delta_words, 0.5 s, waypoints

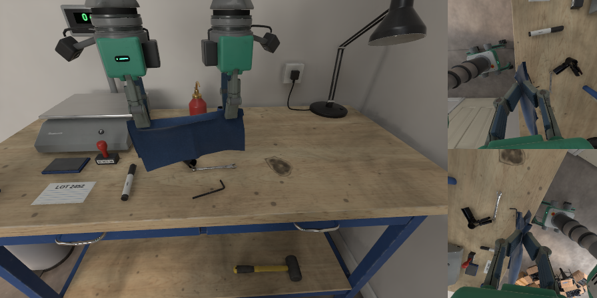R 12 165 368, 0 100 0, 25 0 -97, 4. L -146 163 328, 0 100 0, -25 0 97, 3. Base. Head -14 34. Camera 1305, 0 57 82, 100 0 0

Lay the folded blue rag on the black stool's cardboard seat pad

R left 1 near 1 tipaway 0 close 3 L left 1 near 1 tipaway 0 close 2 B373552610
